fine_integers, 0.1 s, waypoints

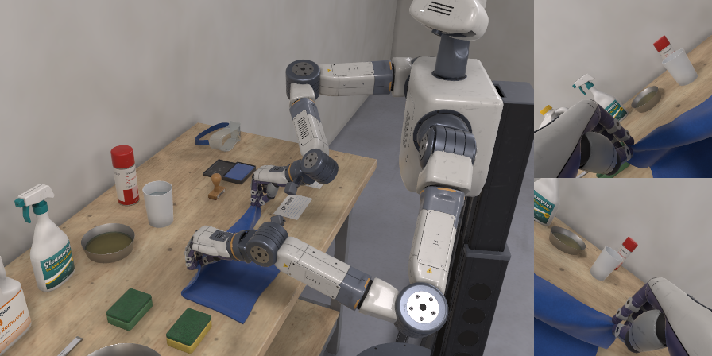R 500 68 1020, 33 -13 -93, 87 -33 36, 0, tips 15 40 124, 22 52 126, 2 47 125, -13 47 121, -27 49 109. L 593 329 1020, 44 -17 -88, -82 32 -47, 0, tips 15 -40 124, 22 -53 126, 1 -50 126, -13 -47 122, -27 -49 109. Base. Camera 303 1339 1849, 11 -85 -51, -99 -13 0
49986,6801,102019,23259,16068,2962,0,1541,3977,12416,2167,5234,12628,232,4690,12478,-1254,4700,12117,-2740,4884,10895,59299,32927,101993,-15880,23089,-5814,0,1457,-3976,12406,2204,-5255,12632,143,-5026,12553,-1251,-4712,12198,-2738,-4883,10894,0,0,0

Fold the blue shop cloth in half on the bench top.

44762,8112,97019,23346,16094,2800,92,2059,7609,10382,1881,2825,11419,470,3832,11861,-1249,4778,12206,-2714,4919,10869,53941,35229,96993,-15936,23226,-5625,0,2025,-7547,10383,1839,-2808,11414,457,-3901,11914,-1250,-4790,12197,-2712,-4918,10869,-35,-46,-6
